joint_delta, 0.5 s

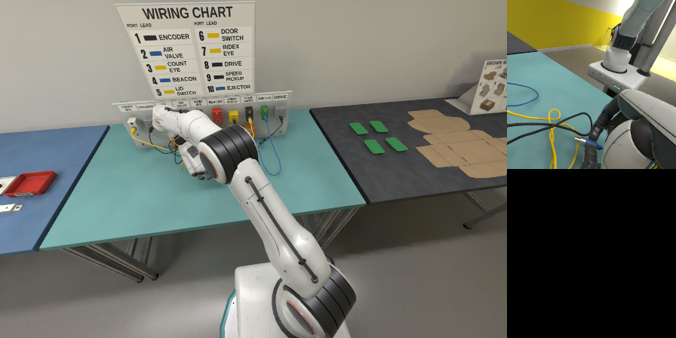R joints -33 48 64 -67 142 142, 555 218 891, 14 -35 -93, -92 -40 1, 0, tips 24 51 154, 26 80 157, 10 64 89, -14 61 79, -31 60 72. Torso joints 439. Base. Head -8 49. Camera 20 148 1503, 65 -9 -75, -14 -99 0

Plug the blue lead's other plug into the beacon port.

R495506482490512489500t502509496i502491495m500500500r499500499l501500500 B500500500 E501500
